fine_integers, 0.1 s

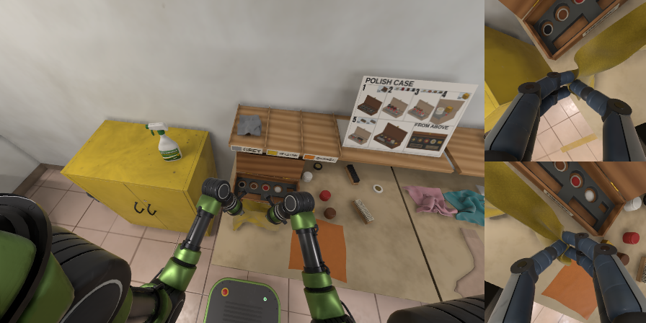R 449 -81 1014, 46 0 -89, 63 -71 33, 0, tips 0 -6 146, 12 4 148, -12 5 147. L 458 91 1014, 46 -1 -89, -63 -71 -32, 0, tips 0 15 144, 12 3 145, -12 1 145. Base. Camera 105 11 1811, 59 9 -80, 14 -99 0
44871,-8133,101422,26683,11006,6535,0,0,-638,14637,1151,420,14774,-1151,479,14735,45826,9119,101382,-26708,11089,-6564,0,0,1511,14393,1152,301,14514,-1151,136,14480,0,0,0

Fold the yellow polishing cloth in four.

43009,-8102,99151,26937,11097,6094,23,0,467,14201,1152,-511,14411,-1151,-386,14391,43964,9150,99109,-26902,11182,-6071,0,0,798,14171,1151,845,14266,-1152,619,14259,2,9,1
